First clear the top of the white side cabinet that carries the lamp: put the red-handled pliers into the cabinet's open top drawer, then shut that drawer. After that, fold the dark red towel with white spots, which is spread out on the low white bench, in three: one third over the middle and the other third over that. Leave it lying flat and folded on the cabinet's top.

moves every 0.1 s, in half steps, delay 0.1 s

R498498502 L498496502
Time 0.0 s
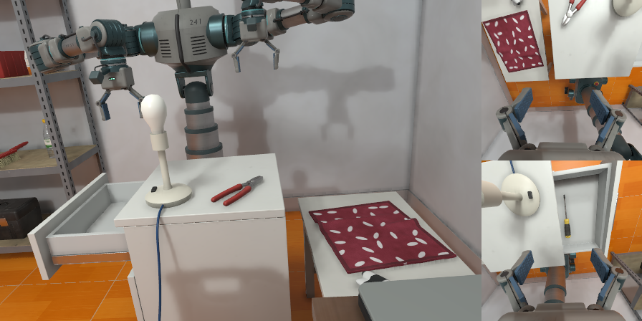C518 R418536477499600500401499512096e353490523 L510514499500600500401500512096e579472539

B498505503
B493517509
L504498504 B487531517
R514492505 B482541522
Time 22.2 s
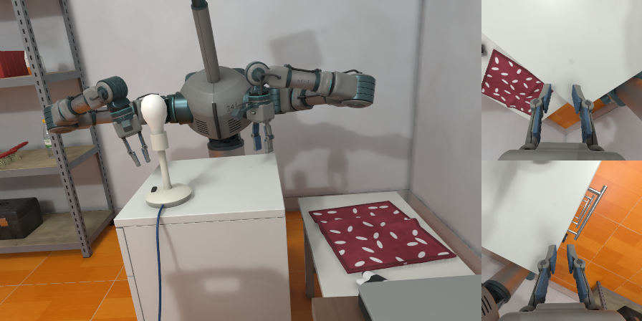C518 R422571495517599502412516454020e346539531 L506571498501600501439500579036e582536508

R575496522497470518500 L454498500498514502500
R575496522495470518508 L486498501
R567496519495474516500 L500496502500500504500
R553496515495472512500 L502496500500504504500
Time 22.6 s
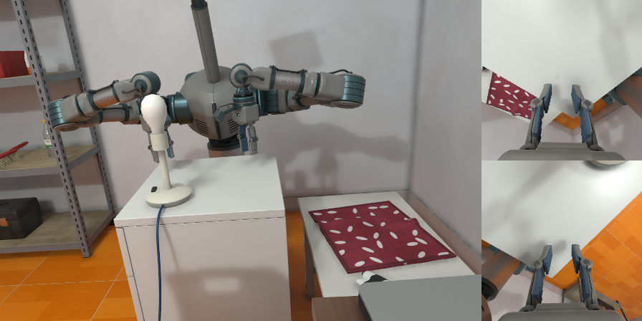C518 R439571499501600501425501434036e361534515 L500571498500600500444500583036e577535505

R528496507498444506500e531498476 L500496500500534502500e504488504
R510498504500414500500e513512489 L500496502500568500500
R500498504500400498500e502508498 L500496502500582500500
R498498502498404500500e498500502 L498498502500578500500
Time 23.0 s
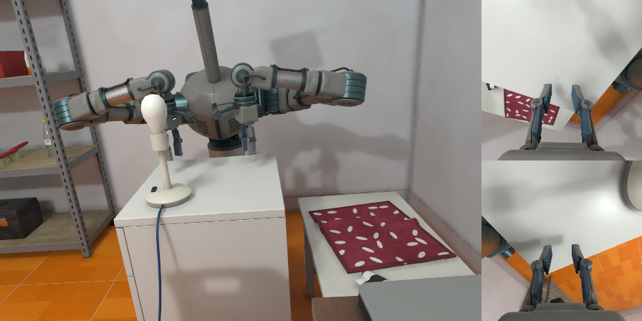C518 R441571500500600501470500405036e365534512 L500571498500600501482499598036e577535505

R500496502498440500500 L500498502498548500500
R500496502500478500500 L500498502500516500500
L500496502500502500500
hold
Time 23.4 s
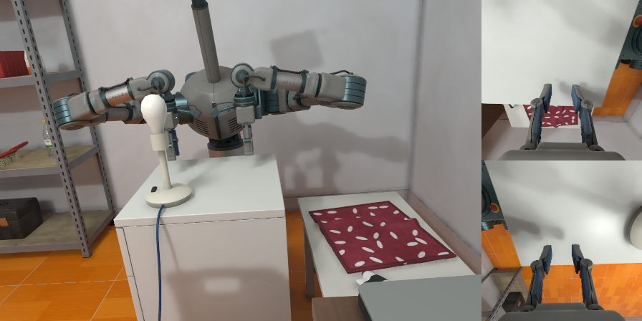C518 R441571500499600500497500400036e365534512 L500571498500600501504499600036e577536505

B499500499
B492503496
B479509489
B465515481
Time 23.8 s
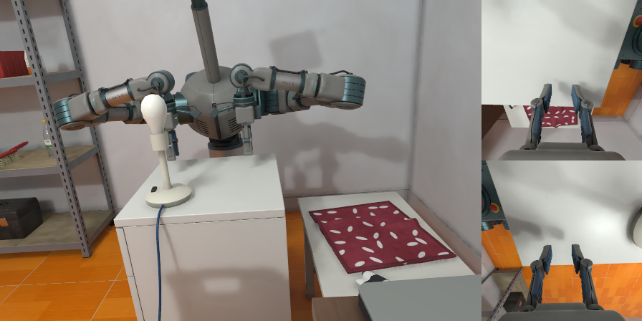C518 R441571506500600501494501400036e365534518 L499571503500600501506499600036e577536507

B455520476
B450522473
B451522473
B456519476
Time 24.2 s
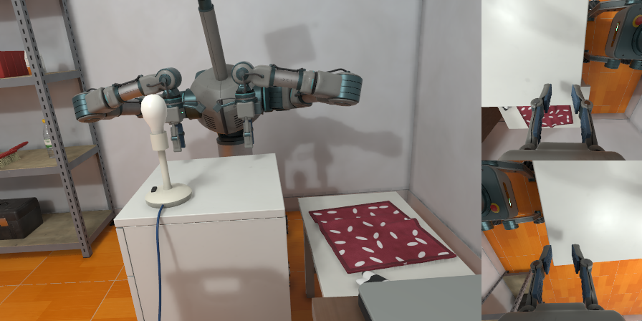C518 R444570530499600500486500401036e368534547 L502570522500600500513500599036e579536520

B466514481
B479508489
B492504497
B500508504
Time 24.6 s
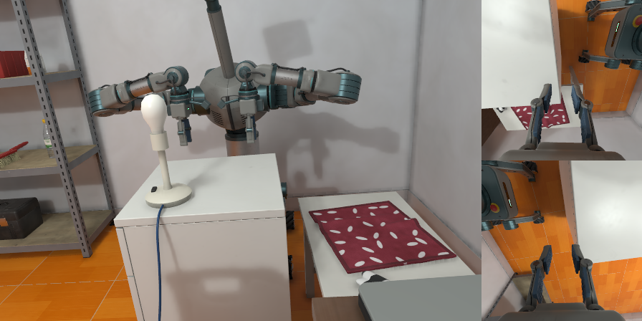C518 R445570538499600500484500401036e371534561 L503571529500600500516500599036e580536526

B501519509
B501532514
B501543520
B501551524
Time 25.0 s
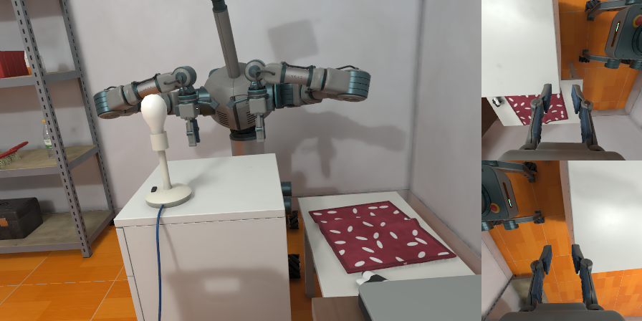C518 R465571533500600500489500401036e387533553 L523571527500600500511500599036e598536528

B501557527
R504496502 B500561529
B500563530
B500565531
